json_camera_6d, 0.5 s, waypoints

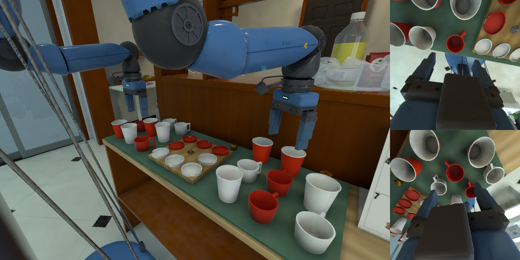R 246 18 472, 2 93 38, 27 36 -89, 90. L -240 -80 733, 2 93 38, 76 23 -61, 90. Base. Camera 393, -2 -92 -38
{"right": {"position": [0.246, 0.018, 0.472], "rotation": [0.961, -0.122, 0.247, 0.275, 0.357, -0.893], "gripper": 0.090}, "left": {"position": [-0.240, -0.080, 0.733], "rotation": [0.654, -0.299, 0.695, 0.756, 0.234, -0.611], "gripper": 0.090}, "base": [0.000, 0.000, 0.000]}

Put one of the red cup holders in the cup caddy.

{"right": {"position": [0.248, 0.111, 0.511], "rotation": [0.961, -0.123, 0.247, 0.275, 0.357, -0.893], "gripper": 0.090}, "left": {"position": [-0.238, 0.022, 0.774], "rotation": [0.654, -0.298, 0.695, 0.756, 0.234, -0.611], "gripper": 0.090}, "base": [0.000, 0.000, 0.000]}
